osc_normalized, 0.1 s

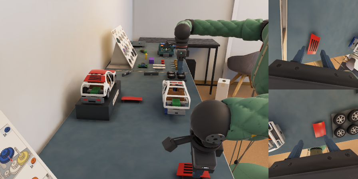R 564 60 959, 0 0 -100, 21 -98 0, 70. L 414 783 917, 10 -45 -89, 19 -87 46, 52. Camera 418 1312 1336, 29 -88 -38, -95 -32 1

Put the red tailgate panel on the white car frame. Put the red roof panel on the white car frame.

[0.006, -0.036, -0.064, 0.000, 0.000, 0.000, -0.28, 0.002, 0.000, -0.001, 0.000, 0.000, 0.000, 0.06]
